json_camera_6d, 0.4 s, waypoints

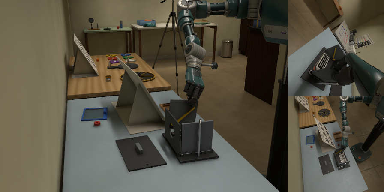R 191 26 1176, -32 93 20, 20 28 -94, 3, tips 15 35 125, 24 52 126, 6 53 124, -10 43 56, -22 42 51. Base. Camera 575, -2 -94 -33
{"arm": {"position": [0.191, 0.026, 1.176], "rotation": [0.927, 0.259, 0.272, 0.199, 0.275, -0.941], "gripper": 0.003, "thumb": [0.015, 0.035, 0.125], "index": [0.024, 0.052, 0.126], "middle": [0.006, 0.053, 0.124], "ring": [-0.010, 0.043, 0.056], "little": [-0.022, 0.042, 0.051]}, "base": [0.000, 0.000, 0.000]}

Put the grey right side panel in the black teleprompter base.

{"arm": {"position": [0.189, 0.027, 1.177], "rotation": [0.929, 0.244, 0.278, 0.207, 0.280, -0.937], "gripper": 0.000, "thumb": [0.018, 0.054, 0.119], "index": [0.022, 0.043, 0.123], "middle": [0.005, 0.045, 0.120], "ring": [-0.010, 0.043, 0.056], "little": [-0.022, 0.042, 0.051]}, "base": [0.000, 0.000, 0.000]}
